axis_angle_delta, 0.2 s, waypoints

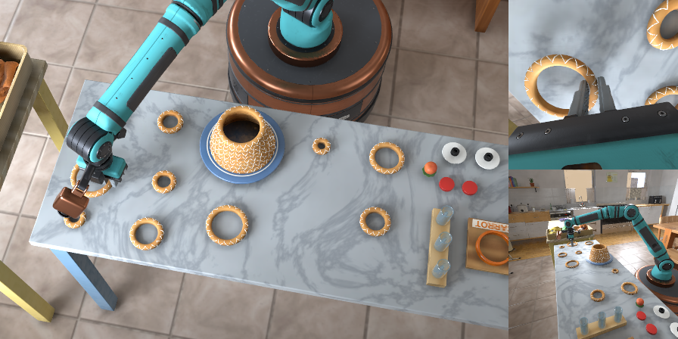R 922 -284 38, 0 1 -100, 0 100 1, 16. Camera 1485 315 1620, -41 -15 -90, -33 95 -1

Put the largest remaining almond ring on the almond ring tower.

position: 0.1 -0.1 4.3; rotation: -0.56 -0.57 -0.60 0.4; gripper: 1.0
